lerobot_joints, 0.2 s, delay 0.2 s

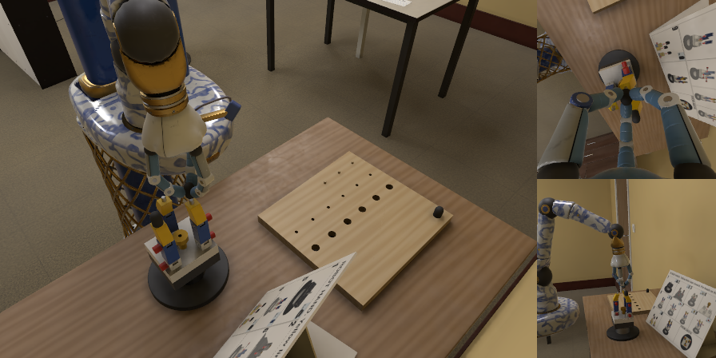R joints 28 9 10 109 0 58 30, 450 -131 242, 9 -1 -100, 66 -75 6, 12, tips 0 -14 145, 12 7 144, -12 7 145. Torso joints 571. Base. Camera 873 -322 704, -54 45 -71, 66 75 -2
{"j1.pos": 28.4, "j2.pos": 8.6, "j3.pos": 10.1, "j4.pos": 108.9, "j5.pos": -0.4, "j6.pos": 57.7, "j7.pos": 29.9, "grip.pos": 8, "thumb_x.pos": 0.0, "thumb_y.pos": -13.9, "thumb_z.pos": 144.8, "index_x.pos": 11.7, "index_y.pos": 6.6, "index_z.pos": 144.3, "middle_x.pos": -12.5, "middle_y.pos": 6.7, "middle_z.pos": 144.8, "t1.pos": 570.7, "forward.pos": 0.0, "left.pos": 0.0, "turn_left.pos": 0.0}

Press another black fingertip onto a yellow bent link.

{"j1.pos": 27.4, "j2.pos": 10.6, "j3.pos": 10.1, "j4.pos": 106.9, "j5.pos": -2.4, "j6.pos": 59.9, "j7.pos": 31.8, "grip.pos": 0, "thumb_x.pos": 0.0, "thumb_y.pos": 2.0, "thumb_z.pos": 135.8, "index_x.pos": -9.3, "index_y.pos": -3.4, "index_z.pos": 131.3, "middle_x.pos": 9.8, "middle_y.pos": -6.0, "middle_z.pos": 128.9, "t1.pos": 570.7, "forward.pos": 0.1, "left.pos": -0.1, "turn_left.pos": 0.0}
